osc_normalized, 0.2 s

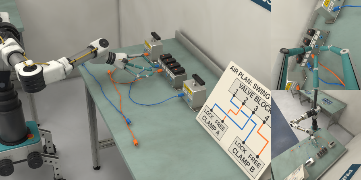R 715 -466 966, 90 -17 -40, -39 7 -92, 28, tips 0 -21 199, 18 10 200, -18 10 200. Base. Camera 63 -1983 1947, 29 78 -56, 93 -36 -1

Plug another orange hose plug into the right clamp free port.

[-0.186, -0.251, 0.018, 0.007, 0.010, -0.315, 0.68, 0.000, 0.000, 0.000, 0.000, 0.000, 0.000, 0.000, 0.000, 0.000, 0.000, 0.000, 0.000]
